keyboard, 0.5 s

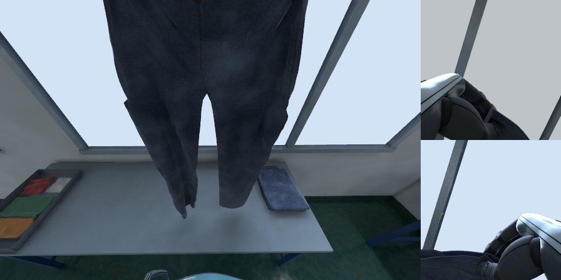R 166 -77 376, -44 78 45, 8 -46 88, 0, tips 15 43 122, 21 57 125, 4 56 124. L -170 -77 375, 89 42 20, 14 17 -98, 0, tips 15 -42 122, 20 -55 125, 4 -55 125. Base. Head 0 40. Camera 1013, 0 65 76, 100 0 0

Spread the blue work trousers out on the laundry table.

B -102 64 -0.1
